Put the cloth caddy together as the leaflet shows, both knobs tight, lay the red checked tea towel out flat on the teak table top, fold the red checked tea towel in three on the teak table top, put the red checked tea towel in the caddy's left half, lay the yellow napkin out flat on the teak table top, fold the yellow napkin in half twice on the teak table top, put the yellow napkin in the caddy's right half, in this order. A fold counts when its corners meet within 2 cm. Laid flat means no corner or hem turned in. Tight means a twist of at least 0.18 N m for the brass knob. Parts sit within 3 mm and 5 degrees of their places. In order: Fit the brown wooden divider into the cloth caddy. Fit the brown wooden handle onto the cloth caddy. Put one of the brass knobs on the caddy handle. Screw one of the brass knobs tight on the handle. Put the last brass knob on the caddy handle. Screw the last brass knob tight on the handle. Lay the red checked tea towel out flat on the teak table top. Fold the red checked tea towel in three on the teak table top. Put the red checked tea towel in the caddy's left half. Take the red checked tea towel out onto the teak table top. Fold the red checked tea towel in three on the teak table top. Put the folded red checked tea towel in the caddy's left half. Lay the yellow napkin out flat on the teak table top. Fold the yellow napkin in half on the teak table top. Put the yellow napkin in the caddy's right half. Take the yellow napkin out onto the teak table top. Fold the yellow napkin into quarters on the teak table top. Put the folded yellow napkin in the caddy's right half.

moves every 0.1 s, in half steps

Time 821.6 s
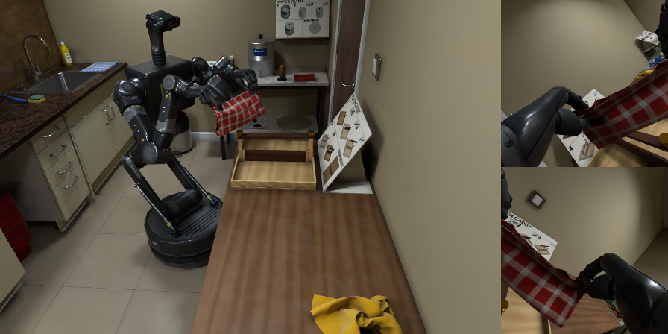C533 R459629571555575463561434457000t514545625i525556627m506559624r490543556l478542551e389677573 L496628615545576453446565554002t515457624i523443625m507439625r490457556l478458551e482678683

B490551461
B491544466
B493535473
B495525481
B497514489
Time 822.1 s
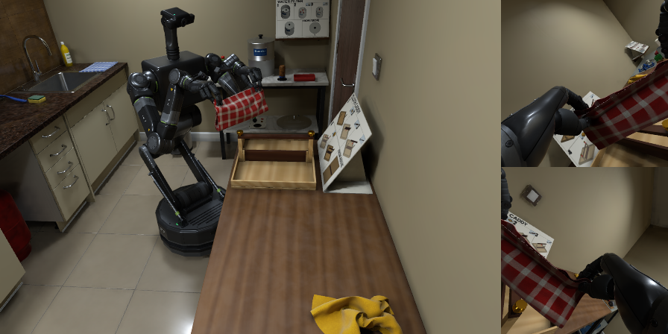C533 R459629582550575457556434450000t514545625i525556627m506559624r490543556l478542551e388677592 L500629621540576448453565560002t515457624i523443625m507439625r490457556l478458551e493678690

B498506495
B499508494
B500517487
B500529478
B500539471
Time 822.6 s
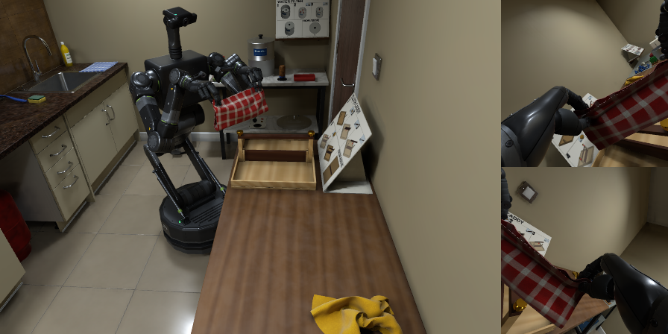C533 R458629583549575455553434447000t514545625i525556627m506559624r490543556l478542551e390677598 L501628621538576447456565562002t515457624i523443625m507439625r490457556l478458551e499678692

B500547466
B500553460
B500558456
B500561454
B500563453
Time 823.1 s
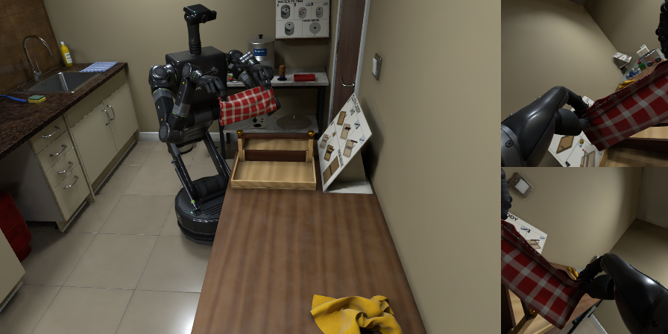C533 R463629595541575448545434440000t514545625i525556627m506559624r490543556l478542551e397677619 L512628625529576442466565568002t515457624i523443625m507439625r490457556l478458551e520678694

B501562453
B501560455
B500556458
B500550462
B500542468
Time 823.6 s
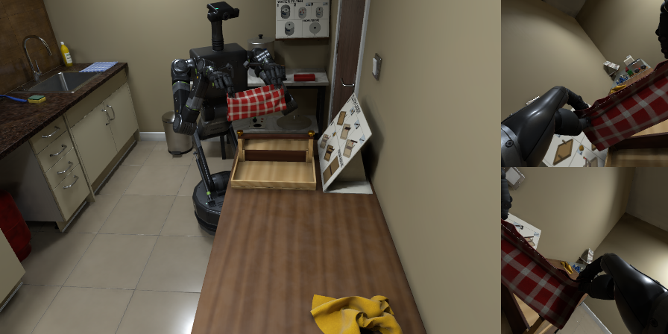C533 R471629605531575442535434434000t514545625i525556627m506559624r490543556l478542551e409677640 L524629627518576438477565573002t515457624i523443625m507439625r490457556l478458551e542678693

B500534474
B500523482
B500513490
hold
hold
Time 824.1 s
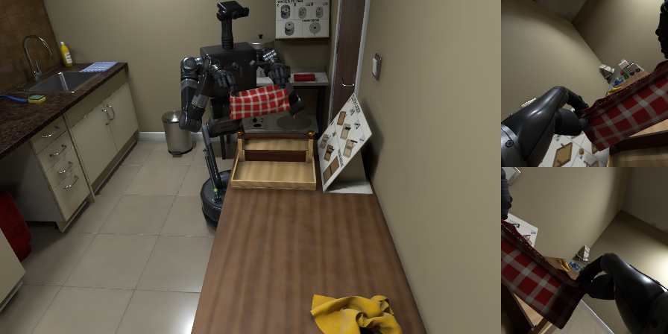C533 R474629608528575440530434432000t514545625i525556627m506559624r490543556l478542551e414677646 L527629626515576437482565574002t515457624i523443625m507439625r490457556l478458551e550678692

hold
hold
hold
L501498503
hold
